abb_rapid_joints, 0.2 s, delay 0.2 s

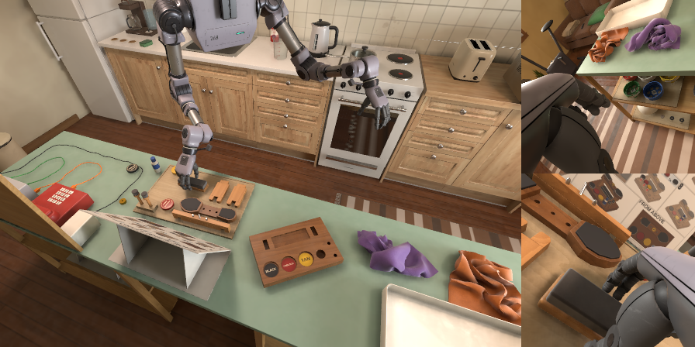R joints -17 2 97 -29 -58 59, 358 -355 37, 0 0 -100, 68 -73 0, 60, tips 15 10 125, 24 85 125, 5 84 125, -11 40 66, -27 37 60. L joints 24 25 91 25 -78 0, 592 425 256, 0 0 -100, -100 0 0, 96, tips 15 12 123, 26 -105 124, 5 -106 125, -16 -106 122, -40 -102 103. Torso joints 757. Base. Camera 1194 -437 892, -61 32 -72, 48 88 -1
T_ROB_R: MoveAbsJ [-16.6,2.1,97.1,-29.5,-57.7,58.9], vmax, fine, tool0;
T_ROB_R: g_MoveTo 59.9;
T_ROB_R: Set_thumb [15.4,9.5,124.7];
T_ROB_R: Set_index [23.9,84.5,125.0];
T_ROB_R: Set_middle [5.0,84.3,125.3];
T_ROB_R: Set_ring [-11.3,40.1,66.4];
T_ROB_R: Set_little [-27.0,37.3,59.6];
T_ROB_L: MoveAbsJ [24.1,24.6,90.8,24.6,-77.8,0.4], vmax, fine, tool0;
T_ROB_L: g_MoveTo 96.0;
T_ROB_L: Set_thumb [15.0,12.0,123.1];
T_ROB_L: Set_index [25.9,-105.4,124.4];
T_ROB_L: Set_middle [5.0,-106.2,125.3];
T_ROB_L: Set_ring [-16.1,-106.3,121.7];
T_ROB_L: Set_little [-39.7,-102.0,103.2];
Set_torso [756.7];
Set_base [0.0,0.0,0.0];

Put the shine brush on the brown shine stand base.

T_ROB_R: g_MoveTo 47.1;
T_ROB_R: Set_thumb [15.4,15.5,124.7];
T_ROB_R: Set_index [23.6,76.4,125.8];
T_ROB_R: Set_middle [5.0,76.2,125.3];
T_ROB_R: Set_ring [-11.3,40.5,66.2];
T_ROB_R: Set_little [-27.0,37.1,59.8];
Set_base [0.2,0.0,0.0];
